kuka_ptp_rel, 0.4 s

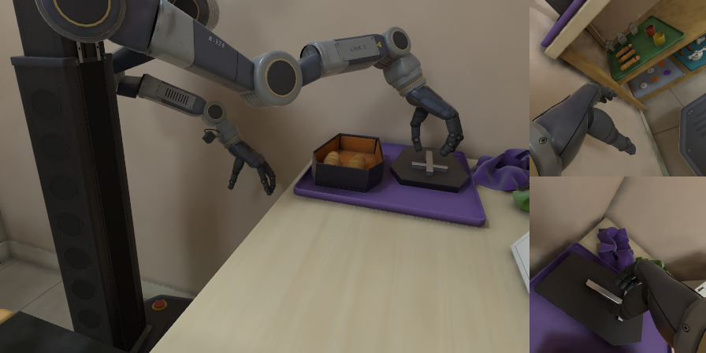R joints -35 71 -15 26 -17 -73 56, 648 140 857, 3 -1 -100, 98 -19 3, 36, tips 15 21 124, 21 72 125, 4 72 125, -12 73 122, -27 75 109. L joints 0 -55 19 119 40 -35 -39, 209 260 662, 0 0 -100, -100 9 0, 96, tips 15 12 123, 21 -106 124, 4 -106 125, -13 -107 122, -28 -104 102. Torso joints 509. Base. Camera 423 -705 1102, -16 91 -38, 98 18 2

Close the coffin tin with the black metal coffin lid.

R: PTP_REL {A1 0.01, A2 -0.51, A3 -0.06, A4 -0.16, A5 -0.10, A6 0.58, A7 0.34}
R: GRIP(36.4)
